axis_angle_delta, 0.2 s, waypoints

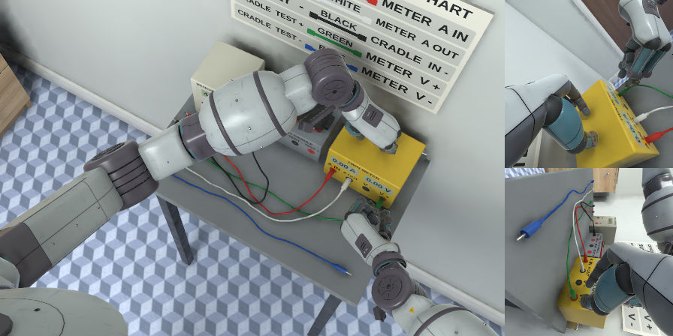R 680 -246 84, 84 -6 -53, 11 99 6, 6, tips 21 39 154, 23 77 155, 9 55 92. L 800 -169 145, 27 -1 -96, 1 100 -1, 20, tips 20 -31 152, 22 -88 154, 9 -54 91. Base. Camera 156 -221 1290, 36 20 -91, 49 -87 0

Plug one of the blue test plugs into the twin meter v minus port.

right position: -1.5 0.0 0.5; rotation: -0.07 0.16 -0.98 5.6; gripper: 0.6; thumb: 0.0 0.0 0.0; index: 0.0 0.0 0.0; middle: 0.0 -0.1 -0.1
left position: 0.1 0.2 -1.2; rotation: 0.84 0.54 0.01 0.8; gripper: 2.4; thumb: 0.1 0.3 0.1; index: 0.0 0.0 0.1; middle: 0.0 0.0 0.0
base: 0.0 0.0 0.0
